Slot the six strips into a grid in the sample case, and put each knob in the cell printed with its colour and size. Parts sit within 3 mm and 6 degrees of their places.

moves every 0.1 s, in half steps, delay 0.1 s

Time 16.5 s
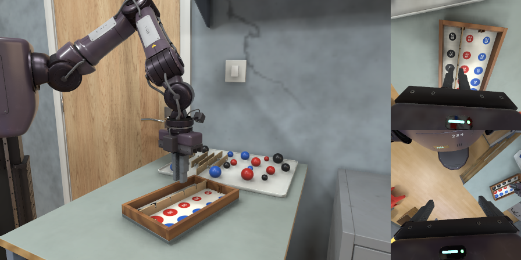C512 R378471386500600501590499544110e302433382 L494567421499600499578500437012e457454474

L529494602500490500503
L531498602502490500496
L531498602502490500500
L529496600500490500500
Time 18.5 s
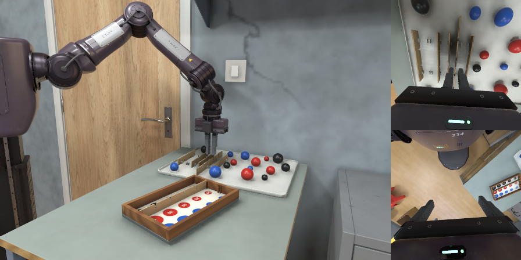C512 R378471386500600500590500544110e302433382 L516574485499600499590500455011e452458493

L498524504
L498524504
L496520502
L496514500
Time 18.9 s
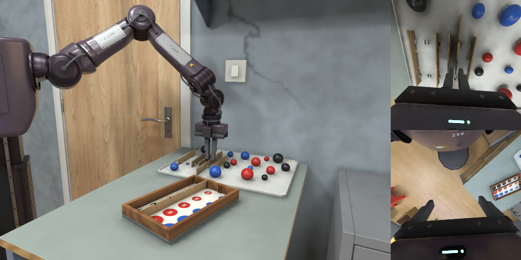C512 R378471386500600500590500544110e302433382 L516579486499600499590500455011e454461494

L496510500
hold
L498500502
hold
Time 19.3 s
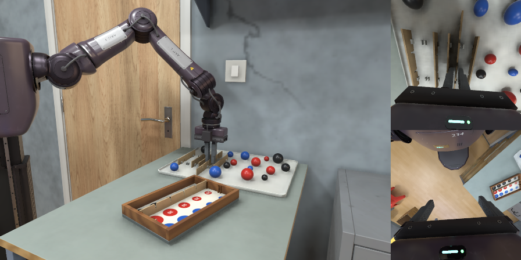C512 R378471386500600500590500544110e302433382 L516581485499600499590500455011e455462494

hold
hold
L498498500500500500489
hold
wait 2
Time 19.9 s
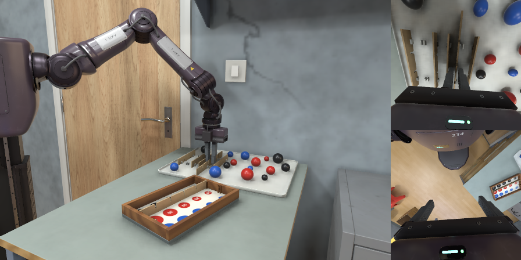C512 R378471386500600500590500544110e302433382 L516581485499600499590500455011e455462494

hold
hold
hold
hold
L496486502
